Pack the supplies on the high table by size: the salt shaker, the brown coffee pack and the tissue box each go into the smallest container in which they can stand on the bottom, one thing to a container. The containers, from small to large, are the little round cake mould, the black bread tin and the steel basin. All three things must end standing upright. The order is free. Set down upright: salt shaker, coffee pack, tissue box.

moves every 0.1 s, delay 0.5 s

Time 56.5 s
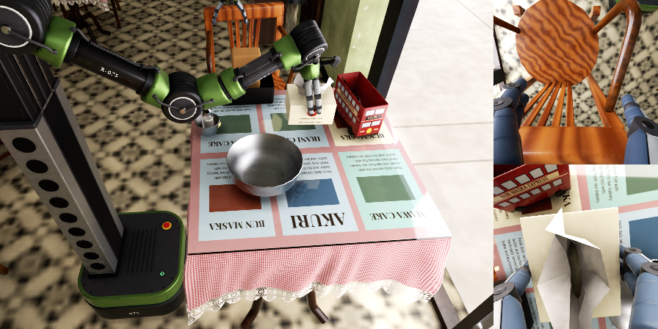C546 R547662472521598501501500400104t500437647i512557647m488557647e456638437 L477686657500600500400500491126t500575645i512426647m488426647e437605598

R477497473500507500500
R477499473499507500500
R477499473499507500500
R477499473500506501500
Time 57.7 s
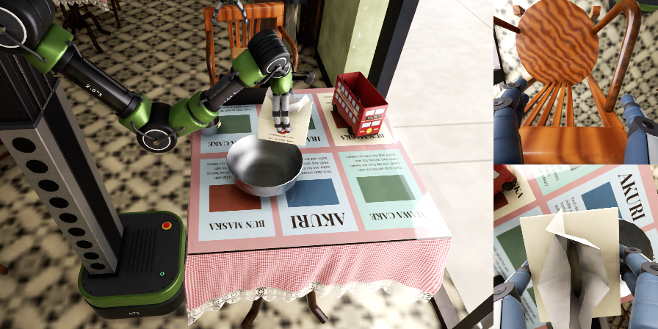C546 R526658446521598495476500403104t500437647i512557647m488557647e440654426 L476686657500600500400500491126t500575645i512426647m488426647e437605598

R486507482500501500500
R489506485
R491504488
R493503492
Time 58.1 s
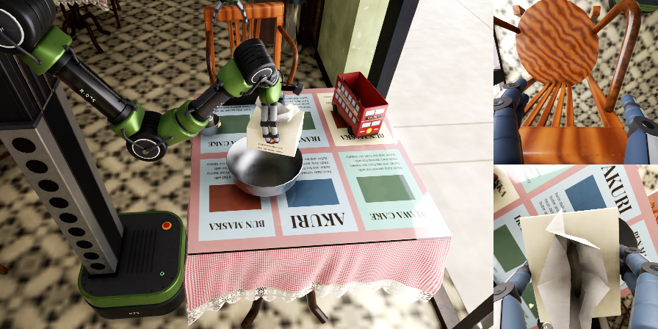C546 R519659437520598494472500404104t500437647i512557647m488557647e434658422 L476686657500600500400500491126t500575645i512426647m488426647e437605598

hold
hold
hold
hold
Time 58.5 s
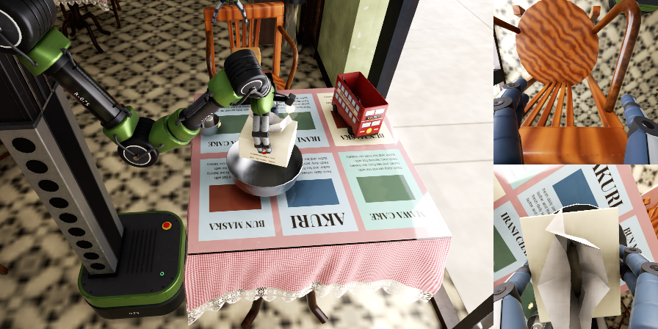C546 R514662431520598494470500405104t500437647i512557647m488557647e430661419 L476686657500600500400500491126t500575645i512426647m488426647e437605598

hold
R499499498
R500500498
hold
R500500499
hold
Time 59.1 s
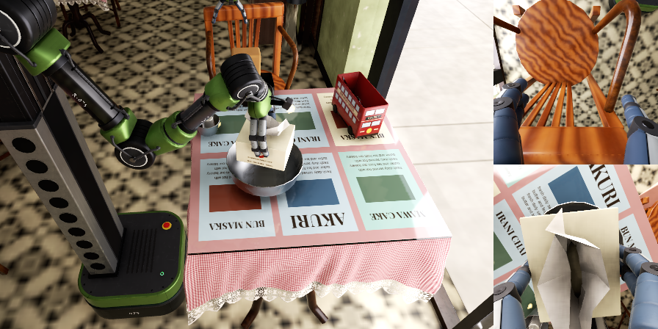C546 R513663429520598494470500405104t500437647i512557647m488557647e428662419 L476686657500600500400500491126t500575645i512426647m488426647e437605598

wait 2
R499503499
R499509500
R498517501t500515502i500480501m500480501
R498522501
R498526501
R498526500
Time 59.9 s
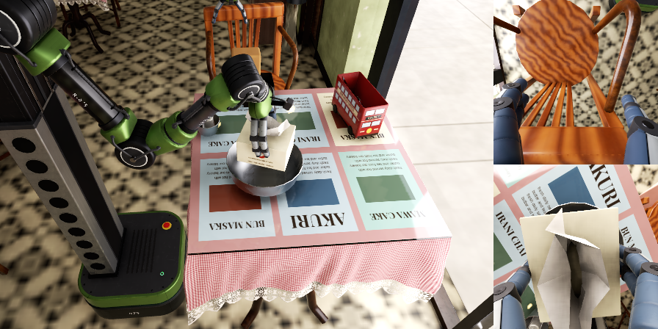C546 R513663429520598494470500405104t500437647i512557647m488557647e429662419 L476686657500600500400500491126t500575645i512426647m488426647e437605598

R497525499
R498522499
R498516499
R499512499
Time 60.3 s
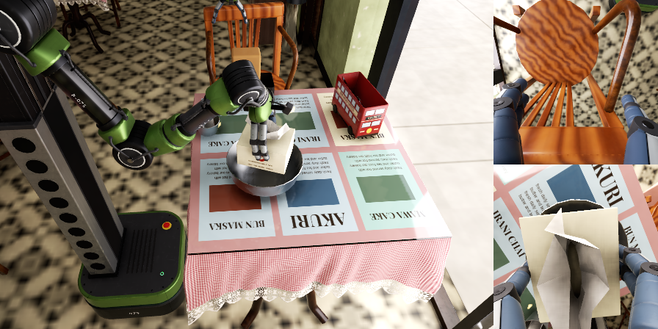C546 R513669429520598494470500405104t500436646i512556647m488556647e425664419 L476686657500600500400500491126t500575645i512426647m488426647e437605598

hold
hold
hold
R498499499
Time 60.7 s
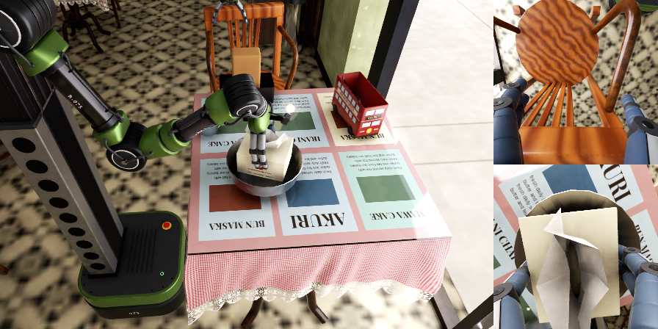C546 R513677430520598494470500405104t500436646i512556647m488556647e421665420 L476686657500600500400500491126t500575645i512426647m488426647e437605598

hold
hold
R499500499
R499502499
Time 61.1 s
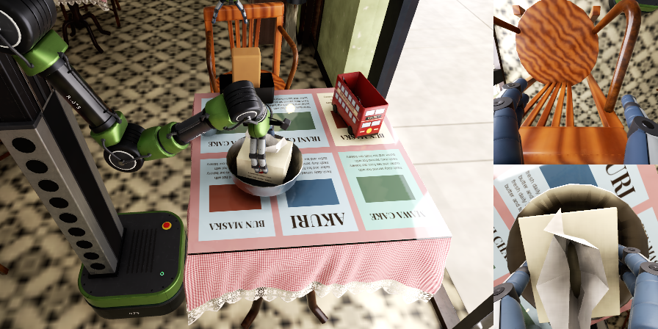C546 R513680430520598494470500405104t500436646i512556647m488556647e420666420 L476686657500600500400500491126t500575645i512426647m488426647e437605598

R499503498
R499503498
R499503498
R498503499
R498504499
R499504499
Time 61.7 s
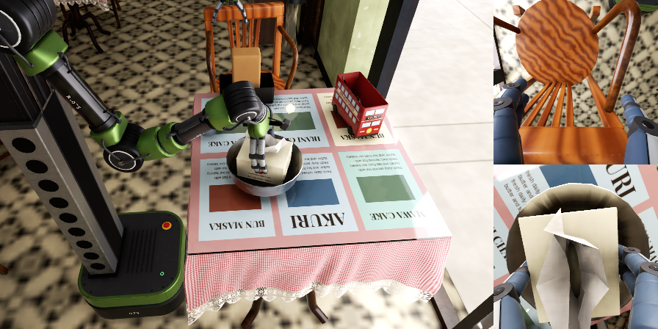C546 R513680430520598494470500405104t500436646i512556647m488556647e420666420 L476686657500600500400500491126t500575645i512426647m488426647e437605598

R499504499
R500504499
R499504499
R499504499
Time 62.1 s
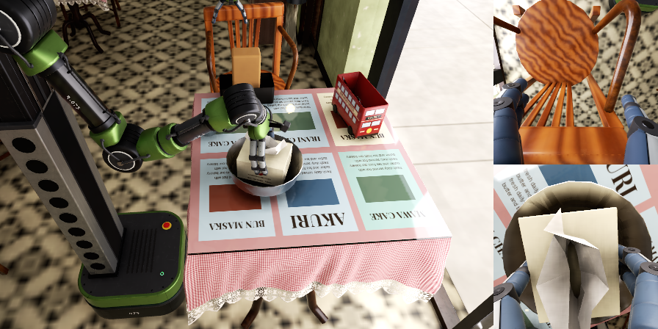C546 R513681430520598494470500405104t500436646i512556647m488556647e419666420 L476686657500600500400500491126t500575645i512426647m488426647e437605598

R499499499
hold
hold
hold
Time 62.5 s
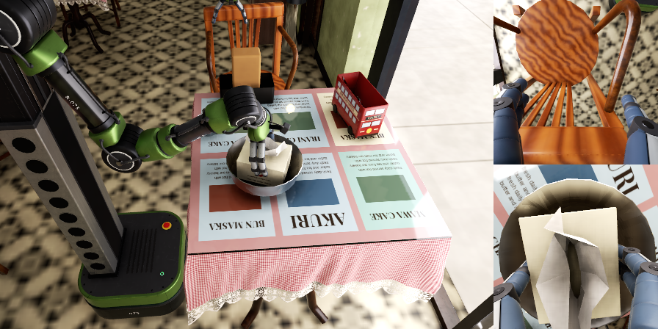C546 R513683430520598494470500405104t500436646i512556647m488556647e419666420 L476686657500600500400500491126t500575645i512426647m488426647e437605598

hold
Rt500517503i500483500
Rt500512503i500488501m500487501
Rt500503501i500496501m500496501
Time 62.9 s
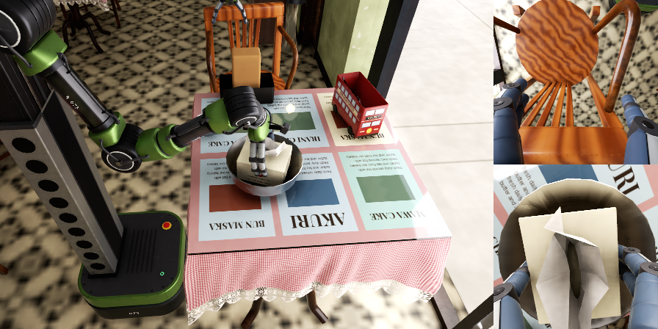C546 R513683430520598494470500405103t500436646i512556647m488556647e419666420 L476686657500600500400500491126t500575645i512426647m488426647e437605597

Rt500499500i500501500m500501500
Rt500498500i500502500m500502500
Rt500497500i500503500m500503500
Rt500496500i500505500m500505500
Rt500492500i500514500m500514500
Rt500494500
Ri500509499
Rm500502499
hold
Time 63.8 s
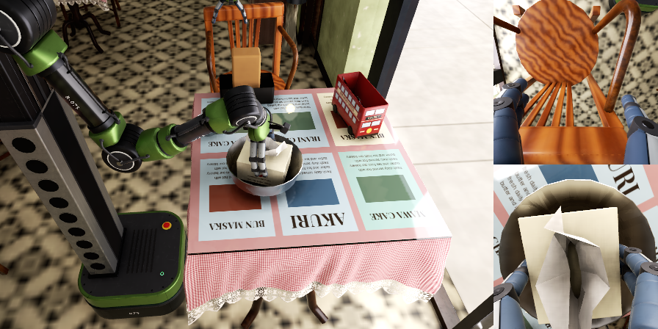C546 R513683430520598494470500405111t500432646i512560647m488560647e419666420 L476686657500600500400500491126t500575645i512426647m488426647e437605598

hold
R499495498m500501500
R498489498
R498481498
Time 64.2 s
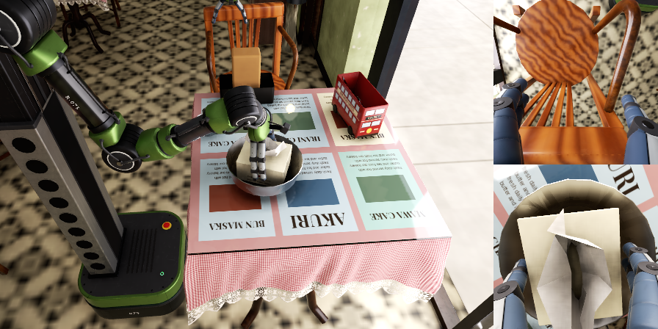C546 R513683430520598494470500405126t500425645i512574647m488573647e419666420 L476686657500600500400500491126t500575645i512426647m488426647e437605598

R498474498
R499465498
R499457498
R500453498
R500452496499501499500
R502453493498503498500
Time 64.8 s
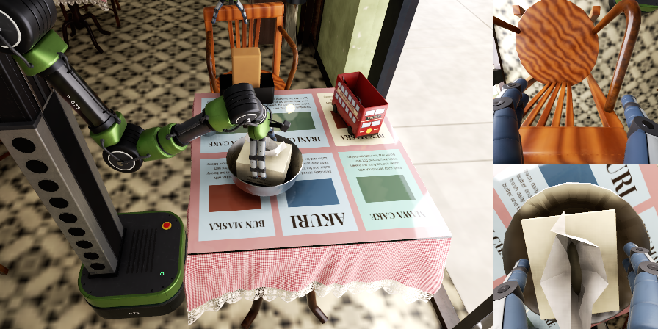C546 R513679429520598494470500405126t500425646i512574647m488574647e421665420 L476686657500600500400500491126t500575645i512426647m488426647e437605598

R503455490497505497500
R504457485496508495500
R505460479496510494500
R507465472495511493500
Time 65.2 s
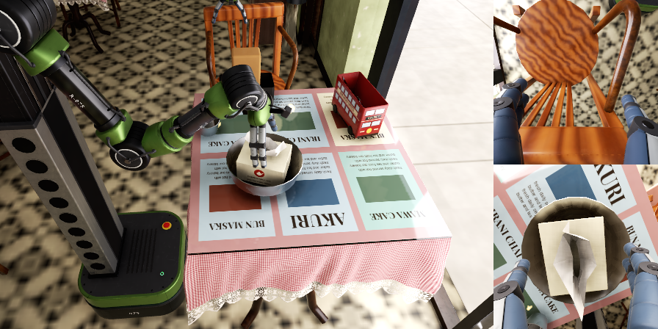C546 R513667429520598494470500405126t500425646i512574647m488574647e426663419 L476686657500600500400500491126t500575645i512426647m488426647e437605598

R509471465495510493500
R511479461496509494500
R512485458496507495500
R511491460497505497500
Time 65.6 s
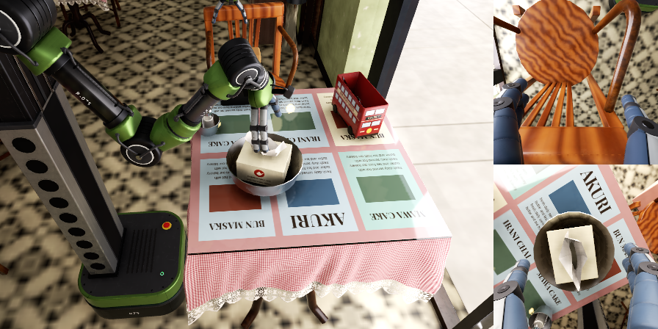C546 R515651426524597489464498407126t500425646i512574647m488574647e435658418 L476686657500600500400500491126t500575645i512426647m488426647e437605598

R509494464498503498500
R507497472499502499500
R505498479
R503499486
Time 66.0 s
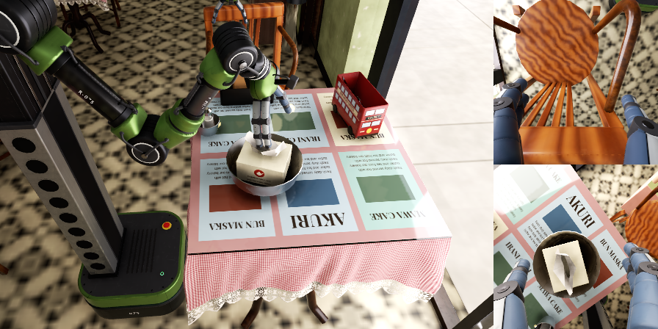C546 R518642415529594482454497411126t500425646i512574647m488574647e439655415 L476686657500600500400500491126t500575645i512426647m488426647e437605598

hold
hold
hold
hold
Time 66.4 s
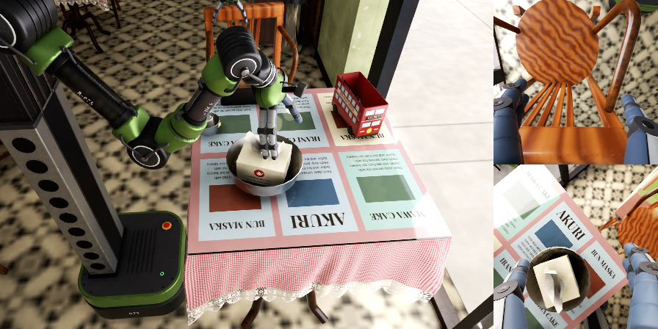C546 R522640405530593479451496413126t500425646i512574647m488574647e441653411 L476686657500600500400500491126t500575645i512426647m488426647e437605598

hold
hold
hold
hold
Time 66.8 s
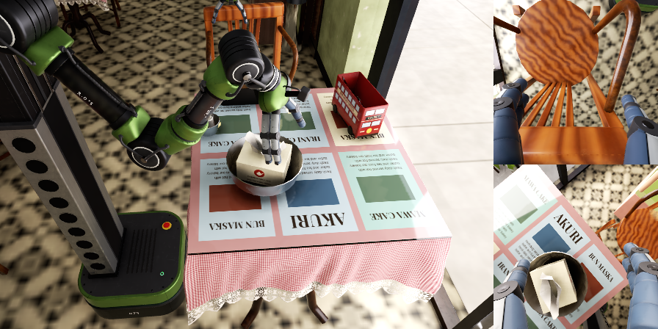C546 R523640402531593478450496413126t500425646i512574647m488574647e441653410 L476686657500600500400500491126t500575645i512426647m488426647e437605598

hold
hold
hold
hold
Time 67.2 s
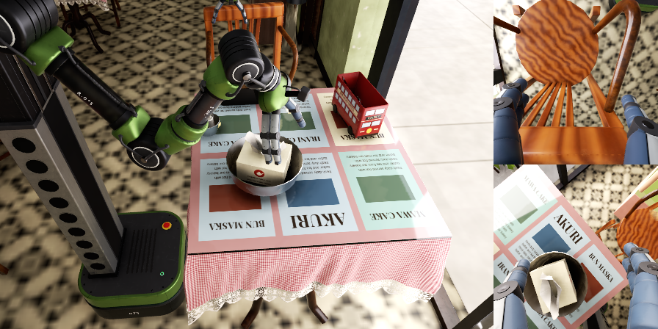C546 R523640402531593478450496413126t500425646i512574647m488574647e441653410 L476686657500600500400500491126t500575645i512426647m488426647e437605598

hold
hold
hold
hold
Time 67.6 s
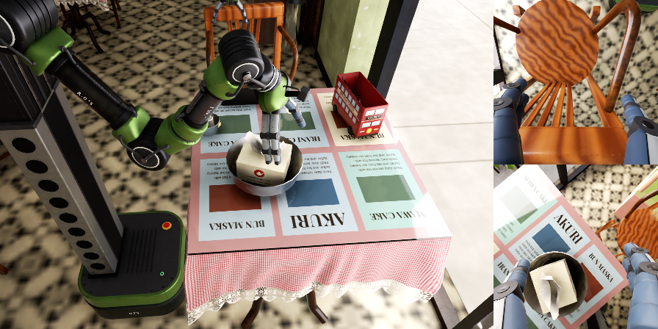C546 R523640402531593478450496413126t500425646i512574647m488574647e441653410 L476686657500600500400500491126t500575645i512426647m488426647e437605598

done
